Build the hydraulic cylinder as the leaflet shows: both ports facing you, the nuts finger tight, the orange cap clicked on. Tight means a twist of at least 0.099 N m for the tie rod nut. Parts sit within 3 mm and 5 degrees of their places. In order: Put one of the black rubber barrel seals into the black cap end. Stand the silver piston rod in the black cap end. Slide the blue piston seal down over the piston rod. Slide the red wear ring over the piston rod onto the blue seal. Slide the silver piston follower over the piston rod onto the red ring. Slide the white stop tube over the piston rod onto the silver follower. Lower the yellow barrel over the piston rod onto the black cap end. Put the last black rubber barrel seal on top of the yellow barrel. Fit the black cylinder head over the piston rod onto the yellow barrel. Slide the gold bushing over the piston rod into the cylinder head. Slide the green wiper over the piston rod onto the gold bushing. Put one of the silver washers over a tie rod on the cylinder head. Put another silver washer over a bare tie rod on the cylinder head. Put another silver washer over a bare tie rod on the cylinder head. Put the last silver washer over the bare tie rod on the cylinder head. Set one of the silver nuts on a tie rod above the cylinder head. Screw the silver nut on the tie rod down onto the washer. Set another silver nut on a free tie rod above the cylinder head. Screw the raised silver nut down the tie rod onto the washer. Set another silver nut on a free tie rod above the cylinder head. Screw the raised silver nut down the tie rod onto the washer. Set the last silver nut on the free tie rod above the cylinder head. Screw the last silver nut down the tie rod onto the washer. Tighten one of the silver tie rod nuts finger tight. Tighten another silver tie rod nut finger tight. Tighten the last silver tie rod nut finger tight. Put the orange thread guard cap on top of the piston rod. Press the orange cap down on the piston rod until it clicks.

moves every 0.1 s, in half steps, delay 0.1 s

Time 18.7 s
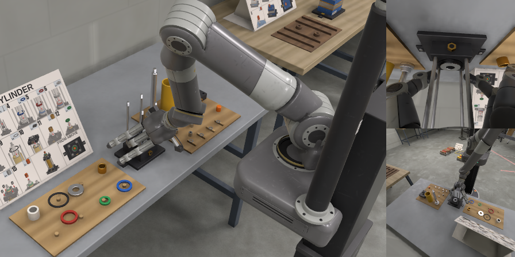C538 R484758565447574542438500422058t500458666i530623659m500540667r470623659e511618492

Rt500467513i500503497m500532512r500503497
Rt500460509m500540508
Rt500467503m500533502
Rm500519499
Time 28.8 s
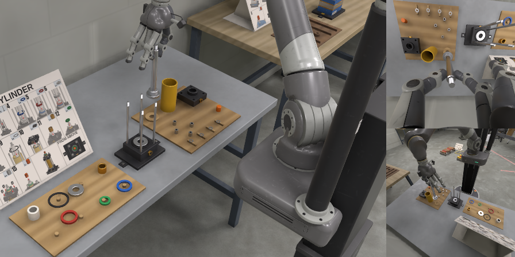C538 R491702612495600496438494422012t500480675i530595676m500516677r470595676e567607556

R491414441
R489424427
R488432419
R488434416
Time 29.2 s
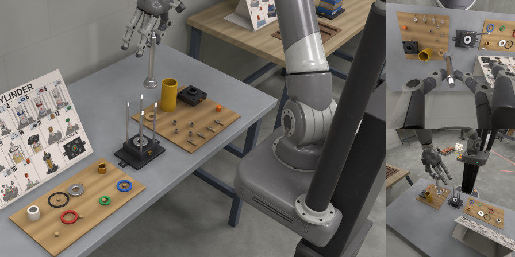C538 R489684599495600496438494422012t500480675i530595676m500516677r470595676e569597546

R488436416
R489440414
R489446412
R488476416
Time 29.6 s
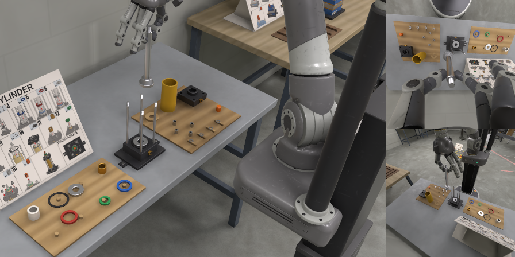C538 R486671580495600496437494422012t500480675i530595676m500516677r470595676e572588533

R488522426
R492564450
R498586477
R499596494
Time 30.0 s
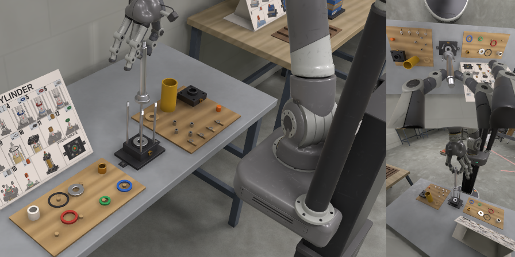C538 R484680566496600496437494422012t500480675i530595676m500516677r470595676e572585526

R500598500
R502596501e487524541
R502592501
R500578503
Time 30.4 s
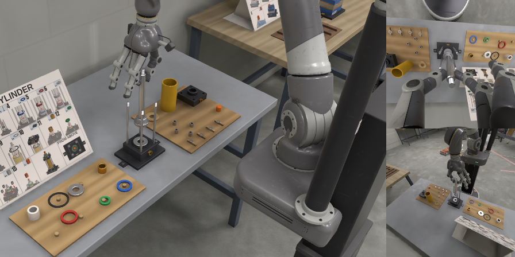C538 R484702565496600495437494422012t500480675i530595676m500516677r470595676e569589534

R500554503
R502530501
R503512500
hold
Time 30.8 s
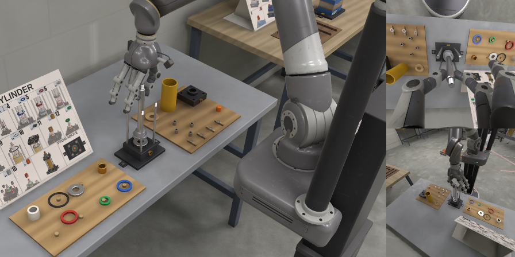C538 R484714565496600496437494422012t500480675i530595676m500516677r470595676e566593539

R502496501
hold
hold
hold
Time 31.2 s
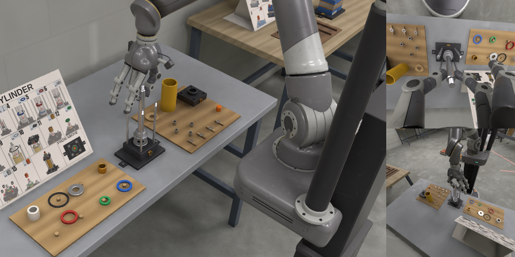C538 R484714566495600496437494422012t500480675i530595676m500516677r470595676e566594540

hold
hold
hold
R501496498
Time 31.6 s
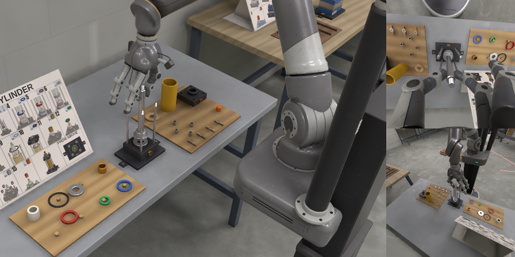C538 R484714566495600496437494422012t500480675i530595676m500516677r470595676e566594540

hold
hold
R500496500
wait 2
R503498500
R503502500500500503500
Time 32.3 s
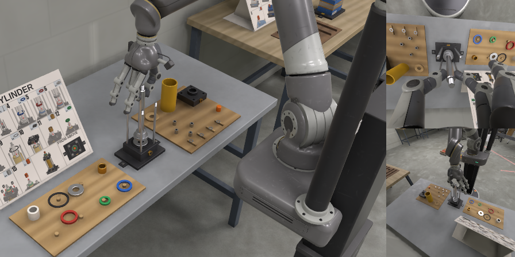C538 R484714566495600496438494422012t500480675i530595676m500516677r470595676e566594540

R503504500
R504504498
R503500500499500502500
hold
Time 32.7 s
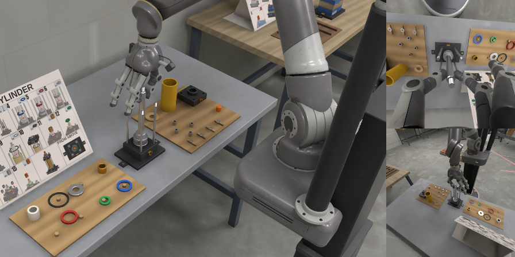C538 R484716565494600496438493422012t500480675i530595676m500516677r470595676e566594540

hold
hold
hold
R501500498502500501500
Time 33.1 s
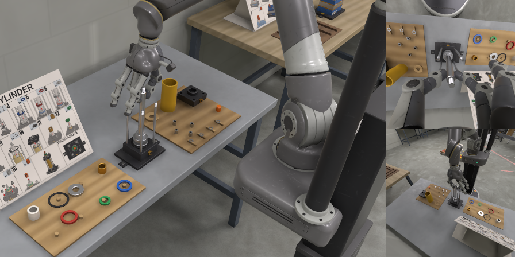C538 R484716566494600495438492422012t500480675i530595676m500516677r470595676e566594540

R501504498
R501504498502500501500
R500504500
R500504500
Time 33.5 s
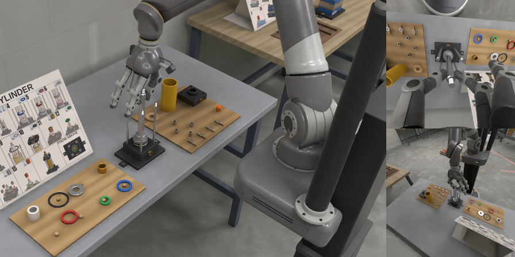C538 R484718565493600496438492422012t500480675i530595676m500516677r470595676e566594540

R500504500
hold
hold
hold
hold
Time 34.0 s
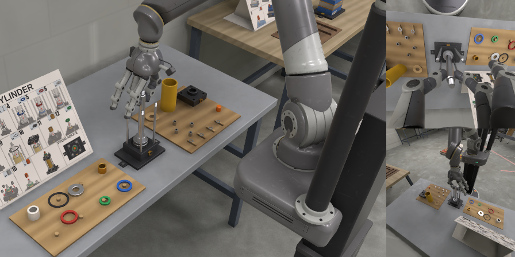C538 R484719565493600496438493422013t500480675i530595676m500517677r470595676e566594541

hold
R501502498t500515494m500476489
Rt500501500m500499500
Rt500498500m500501500
Rt500497500m500502500
Rt500496500m500502500
Rt500492500i500509496m500508500r500509496
Rt500488500i500517491m500513500r500517491
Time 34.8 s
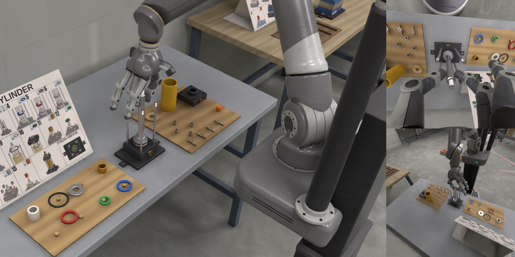C538 R484719565493600496438493422019t500477675i530595676m500520678r470595676e566594541

Ri500521487r500517490
Rt500494500i500518487r500516489
Rr500514490
Ri500508493r500511492
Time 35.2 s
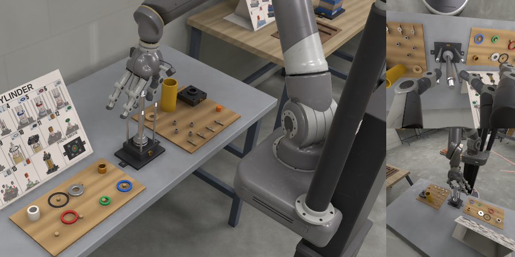C538 R484719565493600496438493422042t500466676i530616664m500532678r470613666e566594541

Ri500505496r500506495
hold
Rr500502498
hold
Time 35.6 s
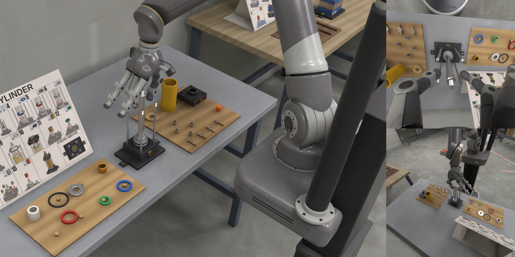C538 R484719565493600496438493422043t500466676i530625657m500533678r470622659e566594541

Rt500497501m500503501
Rt500483505m500517504
Rt500462506m500537505
Rt500450500m500548500
Rt500461497m500540496
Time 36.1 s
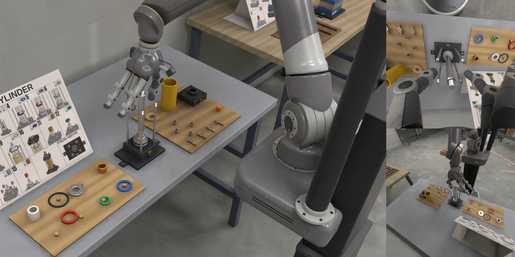C538 R484719565493600496438493422077t500450681i530625657m500551683r470622659e566594541

Rm500523495
Rt500486495m500509497
Rt500492497
Rt500495498
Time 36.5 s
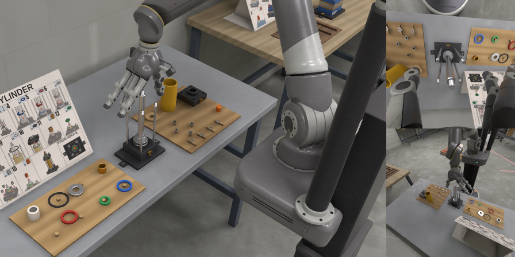C538 R484719565493600496438493422152t500412678i530625657m500590679r470622659e566594541

R500490500t500499499m500500499
R500474500m500499500
R497466485504500501500t500505500m500495500r500502498
R492470455507502503500m500495500
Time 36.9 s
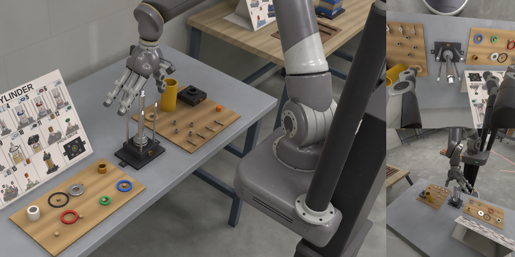C538 R484717565493600496438493422152t500408676i530625657m500590678r470622659e566593540

R487480427509500508500t500511500m500489500
R483492409511500509500t500508502i500499501m500488503r500501499
R481502402514500508500t500500499i500500499m500499500r500503497
R480508401514500511500t500505499m500495499
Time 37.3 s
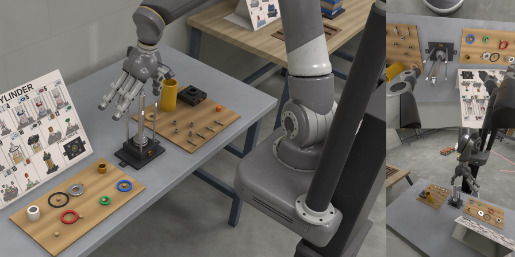C538 R481712551488599504437495422137t500418677i530624657m500578679r470621660e567587528

R481520402512500510500t500508499i500501499m500493498
R485536411511500509500t500510499m500491499
R487558427509500508500t500509500m500490500
R489578447508500506500t500507500m500489500
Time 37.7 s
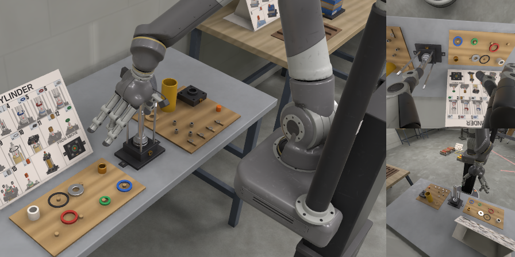C538 R477717530481597514437499422122t500425676i530621660m500570678r470621660e563583516

R492590468t500506500m500489500
R497596487500500503500t500507500m500489500
R500600500t500508500m500488500e425542504
R502600501502500501500t500509500m500488499e420548494
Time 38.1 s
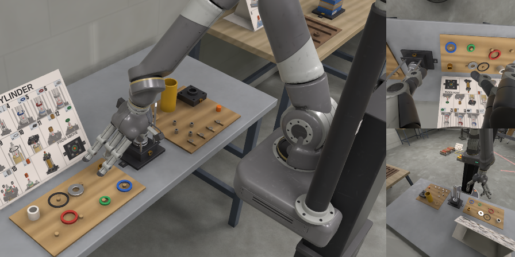C538 R475736522478596517437500422102t500432676i530622659m500558678r470621660e548589515

R500598500t500509500m500488493
R499594502t500509500m500489488
R502578504t500509500m500495493
R502556504t500509500m500496493
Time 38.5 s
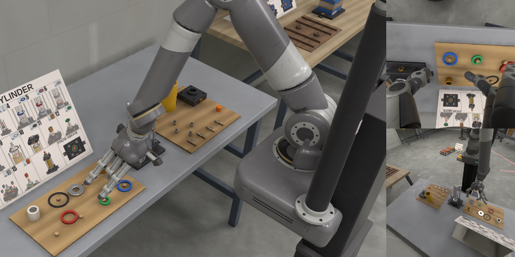C538 R475758522478596517437500422075t500442676i530622659m500541671r470621660e530601511

R500532503t500510495m500497494
R499514502t500511489
Rt500512485
Rt500511495i500501499m500492497r500502498
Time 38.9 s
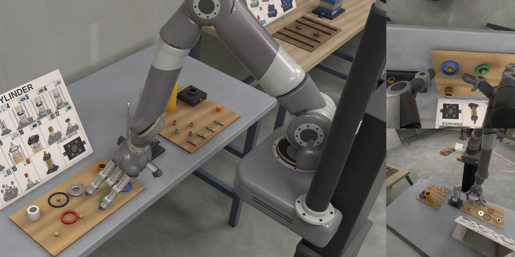C538 R475767522478596518437500422058t500454672i530622659m500536663r470621660e522606507

R499500502t500499500i500502498m500500499r500504497
Rt500500497m500502500
Rt500499495i500504496m500504501
hold
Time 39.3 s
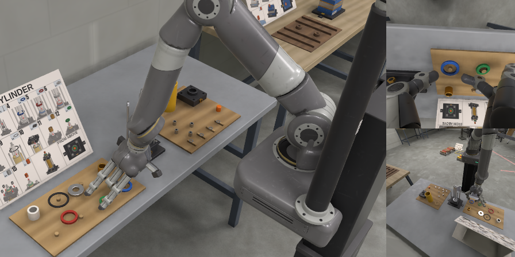C538 R475767522478596518437500422049t500461665i530621660m500534661r470623659e522607507

hold
hold
R499518502i500505496
R500534503
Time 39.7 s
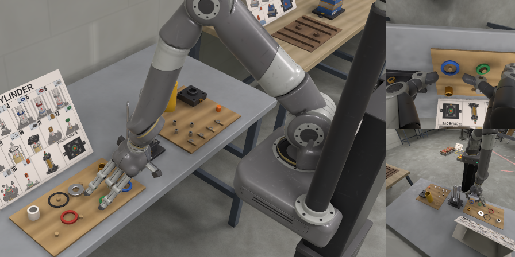C538 R475767522478596518437500422051t500462660i530622660m500536662r470625657e522607507

R500534503i500502498
R500522500
R501510498
Rt500505498m500496498
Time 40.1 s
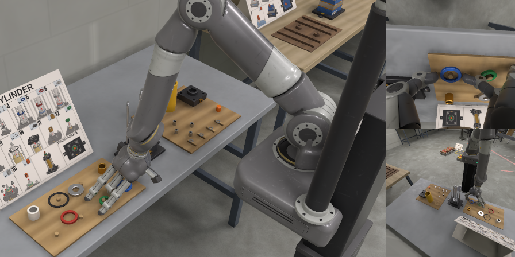C538 R475773523478596518437500422051t500462660i530626656m500536662r470625657e519612511

Rm500495498
Rt500505499
Rm500495500
R500500500m500495500
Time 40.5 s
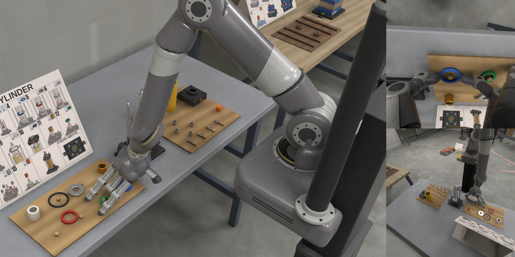C538 R475774523477596517437499422042t500466658i530626656m500531660r470625657e519612513

R500498500t500504500m500499500
R500498500t500506498i500496504m500497498r500497503
R500498500i500493506m500497498r500493506
Rt500505498i500493506m500494497r500493506
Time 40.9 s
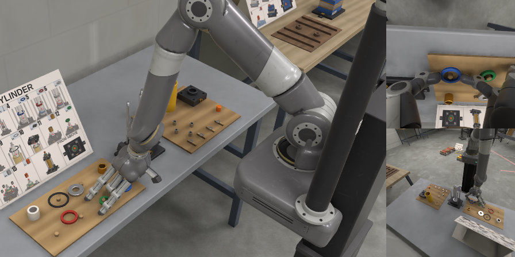C538 R475773523478596517437499422040t500468658i530625657m500531660r470623658e519612512

Rt500504499i500493506m500494498r500492506
Ri500492506r500492506
R502498501t500505498m500493497r500492506
R502484501i500492506r500492505
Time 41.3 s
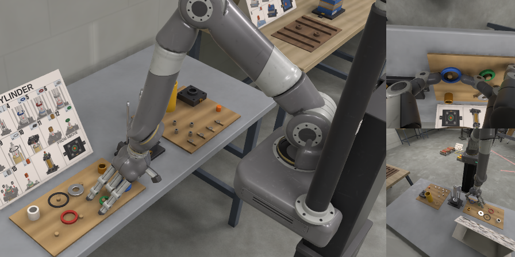C538 R475773522477596517437499422040t500468658i530621660m500532660r470613666e520611512

R502466501i500492506r500492505
R500452500t500504499i500492505m500494498r500494504e526462465
R501446498t500503499i500492505m500496499r500496502
R502442501i500492505m500495498r500499500
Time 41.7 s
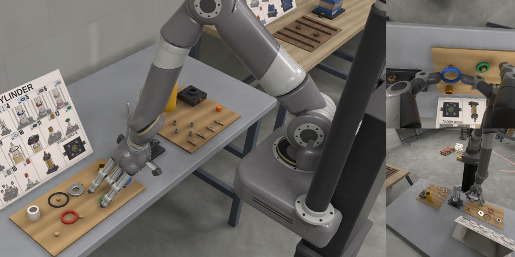C538 R475764523477596518437500422040t500468658i530611667m500531660r470605672e523606507

R500426503t500504499i500494504m500494498r500501499
R502408501i500494504r500498501
R502398501t500505498i500494503m500493497r500496502
R501396506i500494503r500495503
